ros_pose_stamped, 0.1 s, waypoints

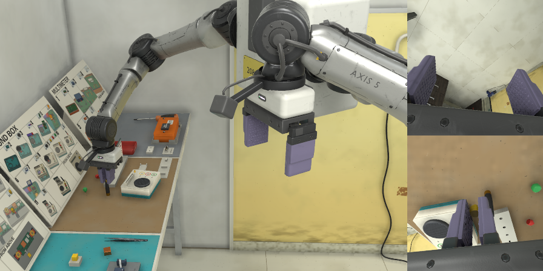R 423 -381 84, 0 0 -100, 73 -68 0, 12. L 367 441 532, 0 0 -100, 0 -100 0, 94. Base. Camera 737 947 847, -40 -81 -42, -89 46 -2
right_pose: {position: {x: 0.4227, y: -0.3814, z: 0.0836}, orientation: {x: 0.917, y: 0.400, z: 0.001, w: 0.000}}
right_gripper: {position: 0.0120}
left_pose: {position: {x: 0.3672, y: 0.4409, z: 0.5315}, orientation: {x: 1.000, y: 0.000, z: 0.000, w: 0.001}}
left_gripper: {position: 0.0940}
base: {forward: 0.0000, left: 0.0000, turn_left: 0.000}

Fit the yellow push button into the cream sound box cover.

right_pose: {position: {x: 0.3704, y: -0.4011, z: 0.0886}, orientation: {x: 0.924, y: 0.383, z: -0.002, w: -0.001}}
right_gripper: {position: 0.0000}
left_pose: {position: {x: 0.3677, y: 0.4410, z: 0.5310}, orientation: {x: 1.000, y: 0.000, z: -0.001, w: 0.000}}
base: {forward: 0.0003, left: 0.0004, turn_left: -0.001}
